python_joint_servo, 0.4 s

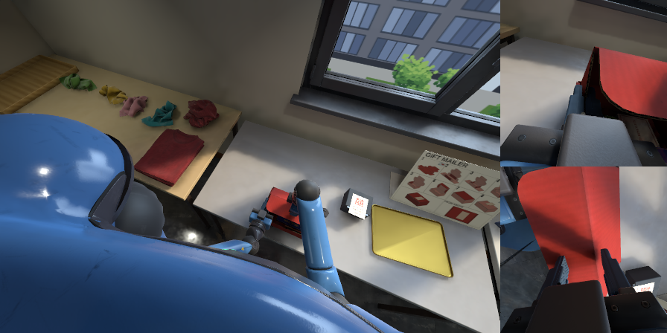R joints -31 3 105 -4 -101 -61, 428 -23 979, 14 0 -99, 99 2 14, 52. L joints -43 -16 74 -107 -47 125, 434 97 898, 98 4 -18, 4 -100 2, 7. Torso joints 834. Base. Camera 92 30 1746, 48 23 -85, 43 -90 0
right.servo_j([-0.545, 0.055, 1.826, -0.073, -1.759, -1.062])
right.gripper.move(0.052)
left.servo_j([-0.754, -0.280, 1.291, -1.865, -0.818, 2.187])
left.gripper.move(0.007)
torso.move(0.834)
base.move(0.000, 0.000, 0.000)

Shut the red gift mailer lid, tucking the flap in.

right.servo_j([-0.542, 0.054, 1.815, -0.072, -1.747, -1.064])
left.servo_j([-0.748, -0.277, 1.292, -1.857, -0.807, 2.181])
left.gripper.move(0.018)
